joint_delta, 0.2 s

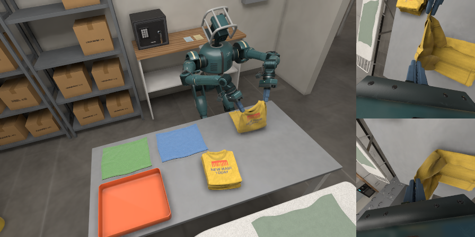R joints 100 26 -80 62 -91 68 -61, 682 -120 1003, 51 34 -79, -83 -3 -55, 4. L joints 100 14 -75 58 -99 72 -50, 675 34 1028, 53 -33 -78, -83 -2 -55, 2. Torso joints 256. Base. Camera 1484 -670 1818, -72 14 -68, 27 96 -9

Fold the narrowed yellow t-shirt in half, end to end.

R509534491581493498554496 L497551497599490506549498 B500500500
